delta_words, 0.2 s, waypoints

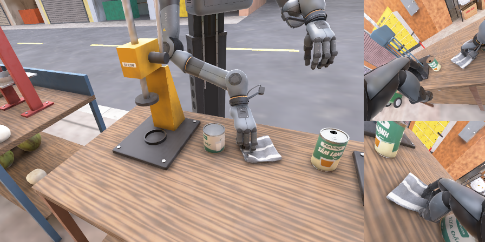R 180 485 556, 1 100 -5, 0 -5 -100, 11, tips 15 30 122, 26 77 125, 6 39 105, -12 37 102. L 428 268 703, -1 99 -13, 3 13 99, 40, tips 17 -18 124, 26 -75 125, 6 -75 125, -15 -75 121. Camera 502, -6 55 83, 100 10 0

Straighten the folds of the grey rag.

R left 1 down 5 away 1 tipaway 1 cw 1 open 6t498492502i500496500m500500500 L near 1 close 1t500500500i500500500m500499500r499499500
